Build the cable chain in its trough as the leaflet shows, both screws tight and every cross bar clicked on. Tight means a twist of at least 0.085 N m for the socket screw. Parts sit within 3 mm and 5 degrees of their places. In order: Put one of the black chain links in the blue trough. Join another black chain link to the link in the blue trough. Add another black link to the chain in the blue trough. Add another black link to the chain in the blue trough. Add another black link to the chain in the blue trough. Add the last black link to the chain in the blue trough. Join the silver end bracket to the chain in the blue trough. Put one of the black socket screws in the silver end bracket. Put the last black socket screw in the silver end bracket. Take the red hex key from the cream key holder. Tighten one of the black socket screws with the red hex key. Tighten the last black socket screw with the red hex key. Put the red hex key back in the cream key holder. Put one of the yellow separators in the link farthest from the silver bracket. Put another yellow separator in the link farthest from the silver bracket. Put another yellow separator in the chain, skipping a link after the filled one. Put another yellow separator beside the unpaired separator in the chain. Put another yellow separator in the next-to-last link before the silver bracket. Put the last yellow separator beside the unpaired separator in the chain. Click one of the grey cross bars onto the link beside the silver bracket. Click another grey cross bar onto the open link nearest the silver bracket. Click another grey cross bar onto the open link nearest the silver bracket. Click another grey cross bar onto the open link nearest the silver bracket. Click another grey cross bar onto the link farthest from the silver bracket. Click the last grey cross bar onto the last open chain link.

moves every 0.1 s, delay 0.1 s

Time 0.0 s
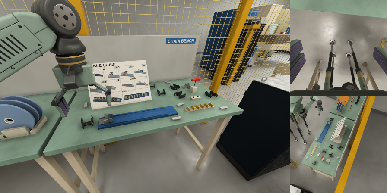C531 R452557319500600500594500534120e417539248 E480531

hold
R500497500
R500490500e500491500
R500482500e500482500
R500476500e500477500
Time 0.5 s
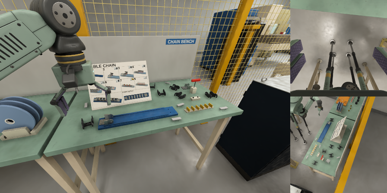C531 R452556319500600500594500534120e417539249 E480531

R500475500e501477501
R500477500e501478500
R500483500e499481499
R500492500e498488499
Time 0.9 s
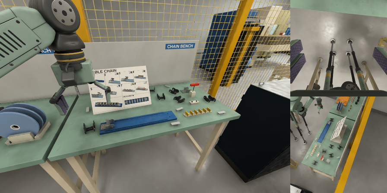C531 R452556319500600500594500534120e417538249 E480531

hold
hold
hold
hold
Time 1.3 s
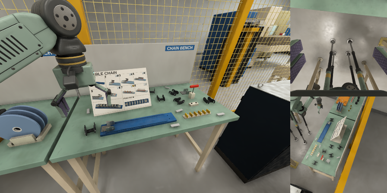C531 R452557319500600500594500535120e416539248 E480531

R493505508500499500496
R485512517500499500479
R477526526500499500500
R471539533500498500469
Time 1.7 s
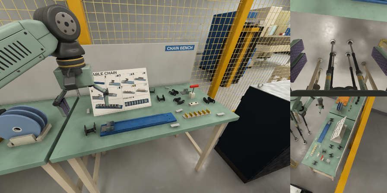C531 R448561324500600500594500535114e416541250 E480531

R469546536500497500500e491522515
R469548537501497500472e492522515
R470548535501497501500e493523516
R470550534501498501486e494525517
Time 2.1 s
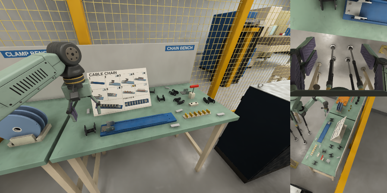C531 R435581339501600499592500539079e412550257 E480531

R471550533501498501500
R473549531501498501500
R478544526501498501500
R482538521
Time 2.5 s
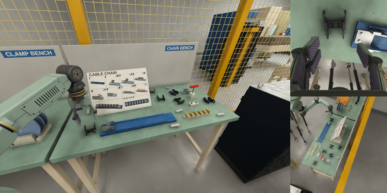C531 R423602353500600499591500542069e410561266 E480531

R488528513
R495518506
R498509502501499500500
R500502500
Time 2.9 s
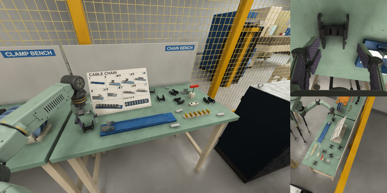C531 R419613358500600499590500543070e410567270 E480531

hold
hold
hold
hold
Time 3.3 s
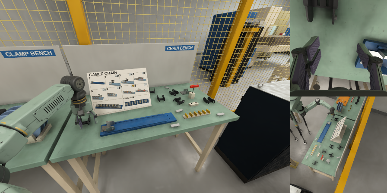C531 R419613358500600500590500543070e409568269 E480531

R495496505500501500500
R488493512500502500500
R480494521500504500500
R473497528500506500500
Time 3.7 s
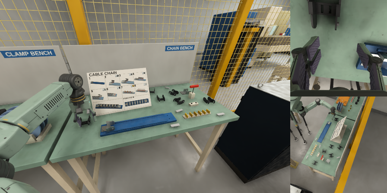C531 R415611361500600500591500541070e410567272 E480531

R473501527500505501500
R478504522501504501500
R486506515501503501500
R492506508
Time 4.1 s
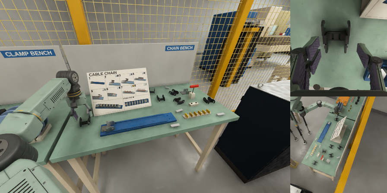C531 R404612372501600500594499535070e416568284 E480531

R497504503
R499501501
hold
hold
R499502501
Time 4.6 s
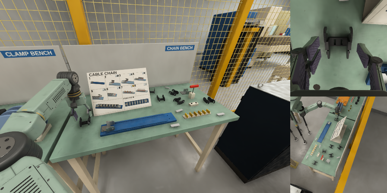C531 R404613373500600500594500534070e416568285 E480531

R498504502
R499509502
R500512501
R500512500
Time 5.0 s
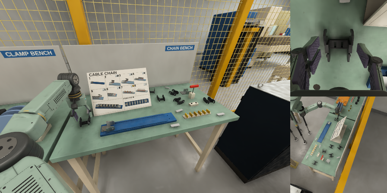C531 R403616374500600500594500534069e416570285 E480531

R499510500
R499507500
R500504500500500500476
R500502500
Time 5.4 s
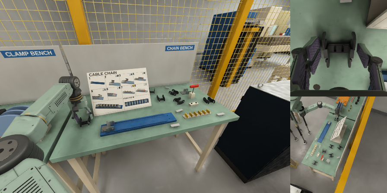C531 R403619374500600500594500534070e415571285 E480531

hold
hold
hold
hold
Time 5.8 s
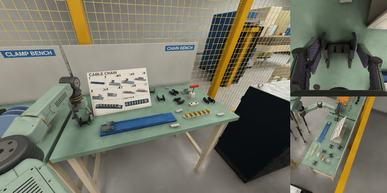C531 R403620374500600500594500534067e415572285 E480531

hold
hold
hold
hold
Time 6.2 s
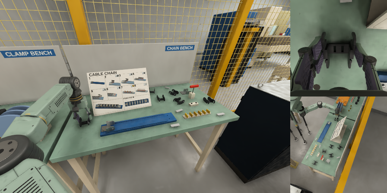C531 R403620374500600500594500534055e415572285 E480531

R500498500
R500489500
R503480499500498500500
R514478496500490499500
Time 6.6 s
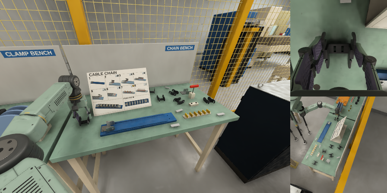C531 R403616374500600500594500535055e416571285 E480531

R527481493501480498500
R539481489501469498500
R548481487502462497500
R552481486502459497500
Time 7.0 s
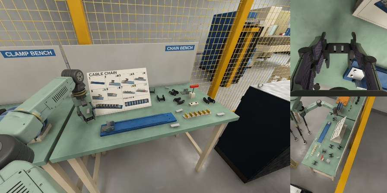C531 R419607369501600503570497571055e414564279 E480531

R551485486502459497500
R551491486503460497500
R551497486503461497500
R546500487503464498500
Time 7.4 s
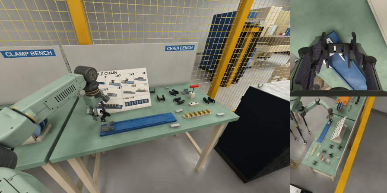C531 R439603364501600508524492597055e413560275 E480531

R540501489502468499500
R531504491502474499500
R523507494502481499500
R513508496501490499500
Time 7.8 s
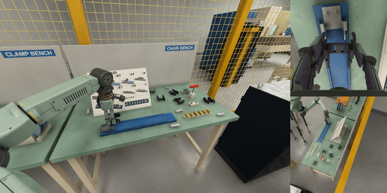C531 R454604360497599512480488597055e415554273 E480531

R505508499500497500500
R501506500
hold
hold
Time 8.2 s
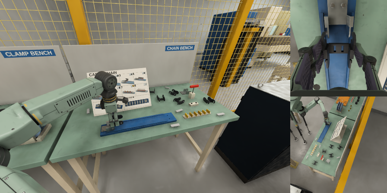C531 R457607359497599512475488596055e415554273 E480531

hold
R499503500
R498505500
R499505501
R499504501
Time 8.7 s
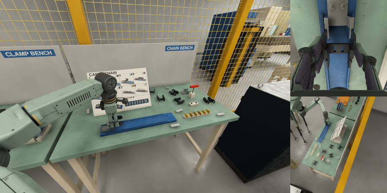C531 R456608359497599512475488596055e415555273 E480531

R499504502
R499504503499500500500
R500506502497500499500
R500510502495500499500
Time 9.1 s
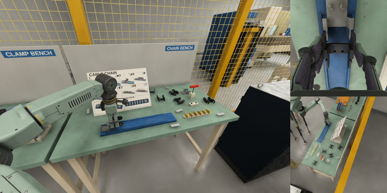C531 R456610360497600509475490596055e415556275 E480531

R499513502493500498500
R500514501493500498500
R500511501495500499500
R500507500
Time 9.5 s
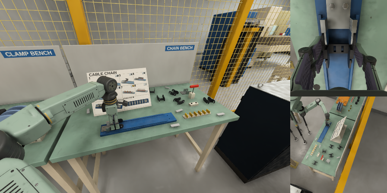C531 R456615360500600501475499597055e416558279 E480531

R499504500
hold
hold
R500502500500500500510
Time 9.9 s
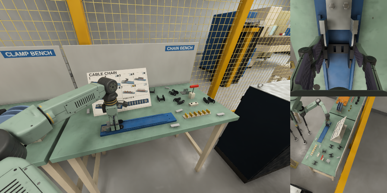C531 R456616360500600500475500597055e416559280 E480531

R500502500500500500509
R500501500
hold
R500493500
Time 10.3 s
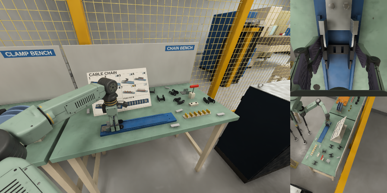C531 R456617360500600500475500597064e416559280 E480531

R500482500
R502477495
R505480486
R506485479
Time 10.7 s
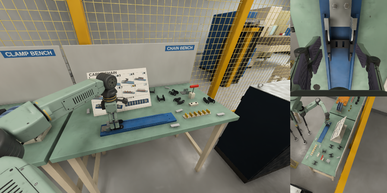C531 R456609359500600500475500597064e416556279 E480531

R507488476
R506494480
R504498486
R503501493
